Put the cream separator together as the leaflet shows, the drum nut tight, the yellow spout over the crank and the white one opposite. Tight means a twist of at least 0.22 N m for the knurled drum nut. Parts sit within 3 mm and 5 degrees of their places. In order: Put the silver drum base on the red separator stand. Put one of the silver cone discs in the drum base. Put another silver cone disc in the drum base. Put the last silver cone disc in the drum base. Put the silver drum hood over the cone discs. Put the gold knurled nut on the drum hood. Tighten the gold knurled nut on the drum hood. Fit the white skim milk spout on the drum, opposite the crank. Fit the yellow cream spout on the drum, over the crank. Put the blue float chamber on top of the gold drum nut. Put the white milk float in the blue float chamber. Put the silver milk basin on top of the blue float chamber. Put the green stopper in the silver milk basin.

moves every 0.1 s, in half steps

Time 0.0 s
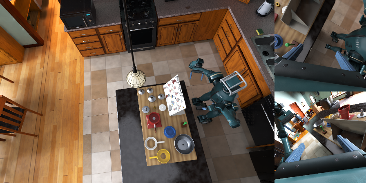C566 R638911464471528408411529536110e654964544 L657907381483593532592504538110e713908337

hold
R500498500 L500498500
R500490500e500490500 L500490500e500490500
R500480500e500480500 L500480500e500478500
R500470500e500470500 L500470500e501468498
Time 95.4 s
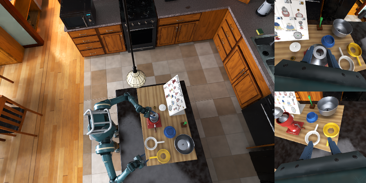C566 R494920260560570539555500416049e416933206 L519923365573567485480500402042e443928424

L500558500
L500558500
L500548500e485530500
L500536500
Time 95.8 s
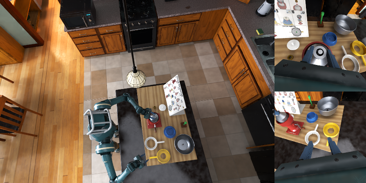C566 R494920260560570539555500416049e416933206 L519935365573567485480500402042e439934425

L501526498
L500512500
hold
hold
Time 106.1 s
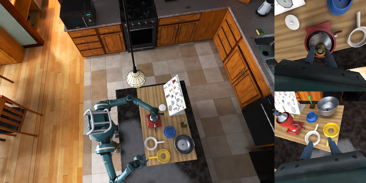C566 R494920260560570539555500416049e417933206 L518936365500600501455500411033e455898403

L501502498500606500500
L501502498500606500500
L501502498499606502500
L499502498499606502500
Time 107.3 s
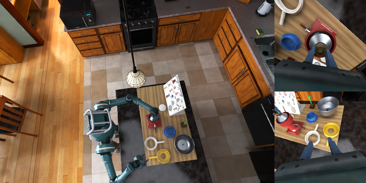C566 R494920260560570539555500416049e417933206 L518936365500600500460500592033e455896403

L496502499499606502500
L498502499501606502500
L498502499501598502500
L498502499501564502500
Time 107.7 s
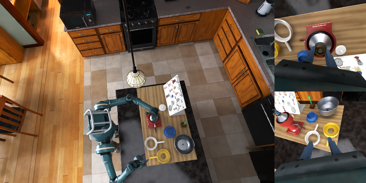C566 R494920260560570539555500416049e417933206 L518936365500600500529500596033e455896403

hold
L498502499500504500500
hold
hold
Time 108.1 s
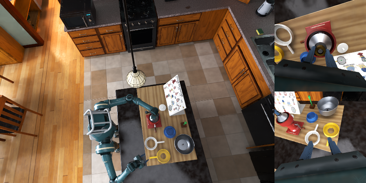C566 R494920260560570539555500416049e417933206 L518936365500600500534500594033e455896403

L498504499501500502515
L498504499501500502512
hold
hold
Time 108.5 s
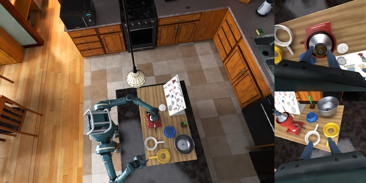C566 R494921260560570539555500416049e417933206 L518937365499600501534500594045e455896403

L500498500500492500500
L500498500500454500500
L500498500501412498500
L500498500501390498500
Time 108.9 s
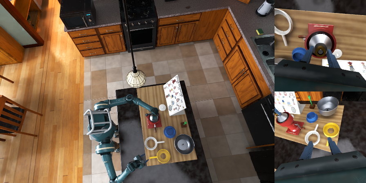C566 R494920260560570539555500416049e417933206 L518936365499600501503499600045e455896403

L502500501500386500500
L500500500500384500500e501508498
L500500500500384500500
L499500502500384500500
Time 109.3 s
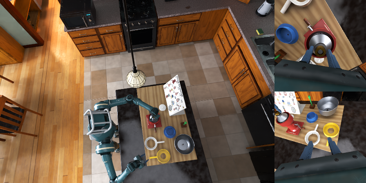C566 R494921260560570539555500416049e417933206 L518936365499600500422499563045e455897403

L499500502500386500500
L500500500501384498500
L500500500501386498500
L500500500500384500500
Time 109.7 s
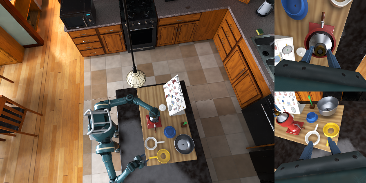C566 R494920260560570539555500416049e417933206 L518936365500600500401500486045e455897403

L500500500500386500500
L501500498500386500500
L500500500500386500500
L500498500500386500500
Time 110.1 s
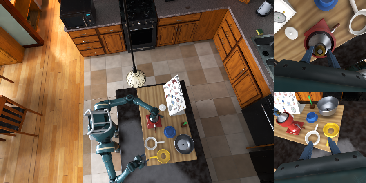C566 R494920260560570539555500416049e417933206 L518936365499600500443500418045e455897403

L500498500500384500500
L500500500500384500500e503508497
L500500500502384501500
L500500500502386501500
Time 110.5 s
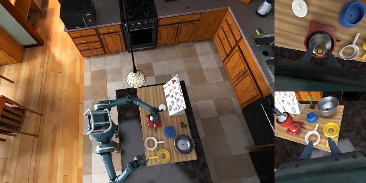C566 R494920260560570539555500416049e417933206 L518936365499600501522501402045e455898402

L500500500500386500500
L500500500500386500500
L500500500500384500500
L500500500500384500500
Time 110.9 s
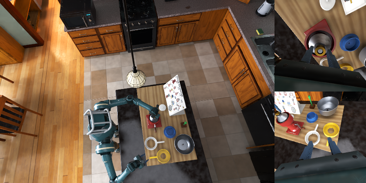C566 R494920260560570539555500416049e416933206 L518936365499600500586501450045e455899402

L500500500500384500500
L500498500502386501500
L500498500502386501500
L500500500500384500500
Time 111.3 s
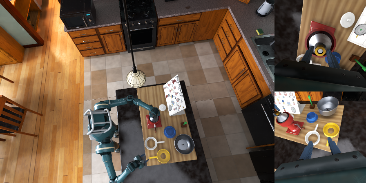C566 R494920260560570539555500416049e416933206 L518936365499600501598501519045e456899402

L500500500500394500500e501514496
L500500500500432500500
hold
hold
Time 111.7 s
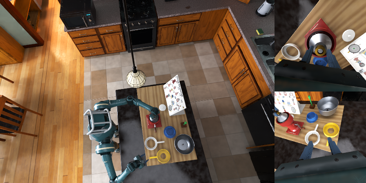C566 R494920260560570539555500416049e416933206 L518936365499600500576500565045e456901401

hold
L500500500500500500460
L500500500500500500460
L500500500500500500460
L500500500500500500465
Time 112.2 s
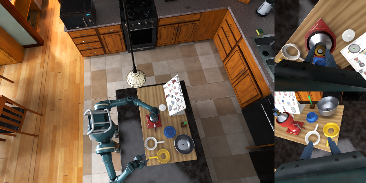C566 R494920260560570539555500416049e416933206 L518936365499600500576500565033e456901401

hold
hold
L500500500500524500500
L500500500500564500500
L500500500500594500500
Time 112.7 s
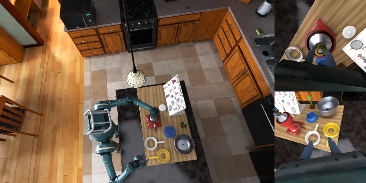C566 R494920260560570539555500416049e416933206 L518936365499600500588501548033e456901401

L500500500500606500500
L500500500500608500500
L500500500500608500500
L500500500500606500500
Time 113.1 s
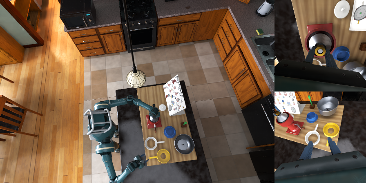C566 R494920260560570539555500416049e416933206 L518936365499600501597501475033e456899402

L500500500498608499500
L500500500498608499500
L500500500500606500500
L501500498500608500500
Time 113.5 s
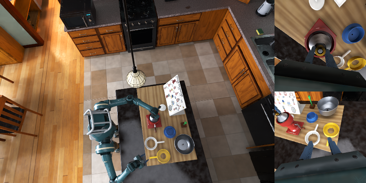C566 R494920260560570539555500416049e416933206 L518936365500600501552501414033e455898402

L501500498500606500500
L501500498498608501500
L499500498498606501500
L499500498499608502500
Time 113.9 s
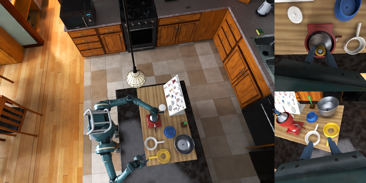C566 R494920260560570539555500416049e416933206 L518936365500600501478501402033e455898402

L499500498500608500500
L499500498499608502500
L501500498498608501500
L499500498498608501500
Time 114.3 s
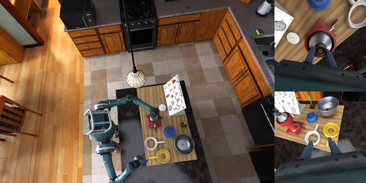C566 R494920260560570539555500416049e416933206 L518936366500600501416500445033e455897403

L499500498499608502500
L499500498499608502500
L499500498499608502500
L499500498499608502500
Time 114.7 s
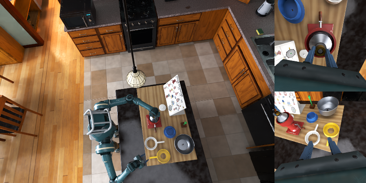C566 R494920260560570539555500416049e416933206 L518936365500600501400500510033e455896403

L499500498499606502500
L499500498499606502500
L498500499499608502500
L498500499499606502500
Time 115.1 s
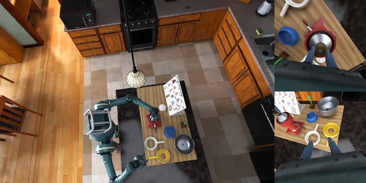C566 R494920260560570539555500416049e416933206 L518936365500600500443500582033e455896403

L498500499499608502500
L498500499499606502500
L498500499500608500500
L498500499500584500500
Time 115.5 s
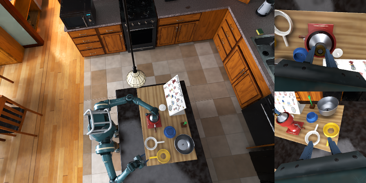C566 R494920260560570539555500416049e416933206 L518936365500600500516500599033e455895403

L498500499502544501500
hold
hold
L498500499499500502514
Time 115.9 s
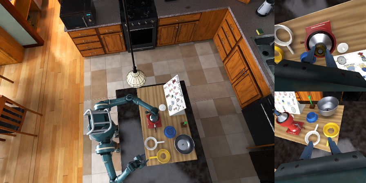C566 R494921260560570539555500416049e416933206 L518936365500600500535500594033e455895403

L498500499499500502512
hold
hold
hold
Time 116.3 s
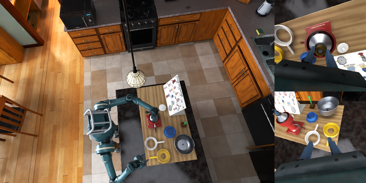C566 R494921260560570539555500416049e416933206 L518936365500600500535500594039e455895403

hold
L502500501502492501500
L502500501502454501500
L500500500501412498500e502506501
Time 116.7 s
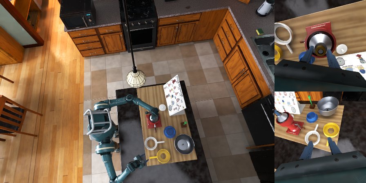C566 R494920260560570539555500416049e416933206 L518936365499600501523499597045e455895402

L500500500501390498500
L499500502500386500500
L500500500500384500500
L500500500500384500500
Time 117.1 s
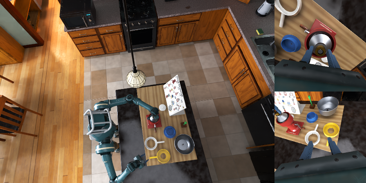C566 R494920260560570539555500416049e416933206 L518936365499600501446499584045e455896403

L500500500500386500500
L500500500500384500500
L500502500500386500500
L500502500501386498500
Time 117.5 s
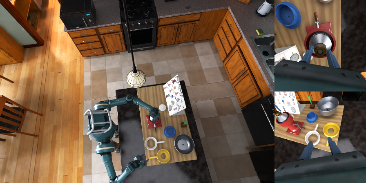C566 R494920260560570539555500416049e416933206 L518936365499600500401499517045e455896403

L500500500501386498500
L500498500500386500500
L500500500500386500500e504508495
L500500500500386500500
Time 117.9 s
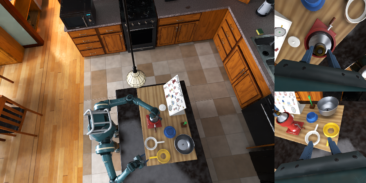C566 R494920260560570539555500416049e416933206 L518936365499600500414500448045e455897403

L500500500500384500500
L500500500500386500500
L500500500500386500500
L500500500502386501500
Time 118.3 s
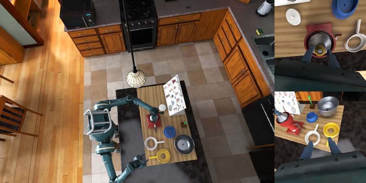C566 R494920260560570539555500416049e417933206 L518936365499600500490500400045e455898402

L500500500502386501500
L500500500500384500500
L500500500501384498500
L499500502500386500500
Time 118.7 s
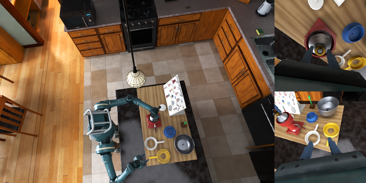C566 R494920260560570539555500416049e417933206 L518936365500600500566500425045e455898402

L500500500500386500500
L500500500500386500500
L500500500502384501500
L500500500500384500500e504508495
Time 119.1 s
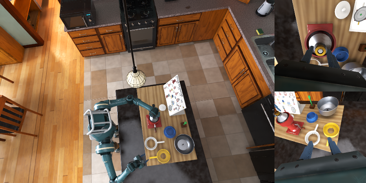C566 R494920260560570539555500416049e417933206 L518936365500600500600501497045e455899402

L500500500500386500500
L500502500500394500500
L500500500500432500500
L498500499500474500500
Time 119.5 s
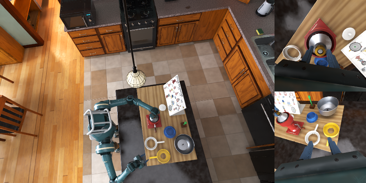C566 R494920260560570539555500416049e417933206 L518936365500600500578500563045e456900402

hold
L500500500
hold
L501500498500500500460
L500500500500500500460
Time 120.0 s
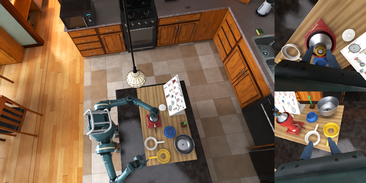C566 R494920260560570539555500416049e417933206 L518936365500600500577500564040e456900402

L500500500500500500460
hold
hold
hold
L500500500500524500500
